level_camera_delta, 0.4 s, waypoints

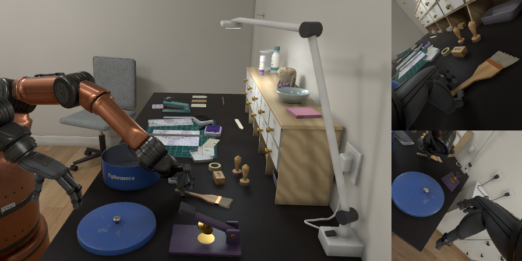R -297 387 599, 0 100 0, 100 0 -8, 81, tips 13 -10 103, 18 89 104, 3 90 105, -11 90 102. L -15 532 853, 28 95 -10, -34 0 -94, 9, tips 14 -24 91, 15 -54 91, 5 -37 54, -9 -35 49. Camera 1291, 0 35 93, 100 -1 0

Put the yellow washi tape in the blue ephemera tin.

R501500500 L545500479493512480491t501496498i500503498m500500500r500500500
